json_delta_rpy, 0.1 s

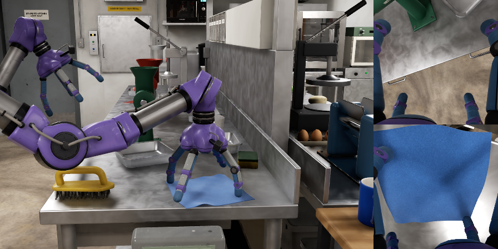R 679 -448 897, 1 1 -100, -30 95 0, 189, tips 0 -104 179, 146 0 157, 0 104 179, -146 0 158. L 629 153 1092, 47 -23 -85, -37 -93 5, 195, tips 0 110 179, 110 0 179, 0 -110 179, -110 0 179. Camera -88 -1166 1308, 68 70 -22, 71 -70 0

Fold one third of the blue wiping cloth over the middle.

{"right": {"position": {"x": 1.1, "y": -2.2, "z": -0.1}, "rotation": {"roll": 0.3, "pitch": 0.1, "yaw": -1.3}, "grip": 0.96}}
